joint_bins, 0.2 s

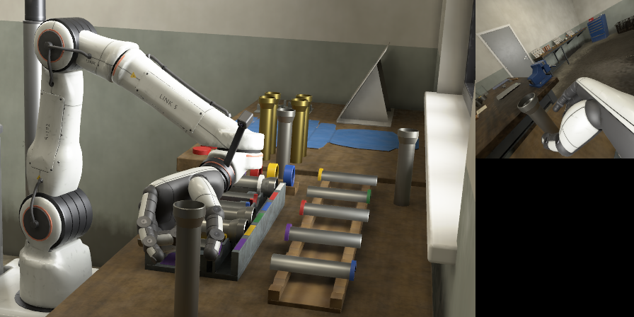R joints 13 -2 120 -100 98 159, 439 -364 86, 38 -80 -47, -90 -43 0, 36, tips 21 26 177, 21 106 179, 9 62 105, -14 57 94, -30 55 84. Torso joints 262. Camera 750 -1450 495, -20 95 -23, 97 22 5

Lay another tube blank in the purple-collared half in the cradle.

131 132 124 128 125 129 68 128 128 128 128 128 128 128 128 128 128 128 128 128 128 128 128
